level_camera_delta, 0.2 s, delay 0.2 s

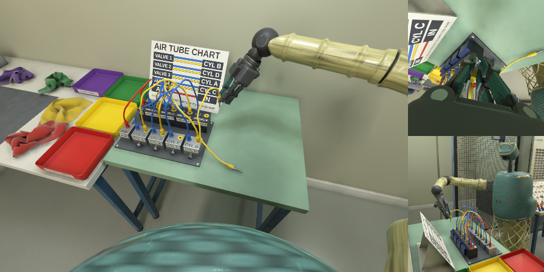R 84 462 603, -50 86 -13, 23 -1 -97, 12. Camera 1447, 0 76 65, 100 0 0

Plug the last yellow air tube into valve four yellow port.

R452524492499507507488
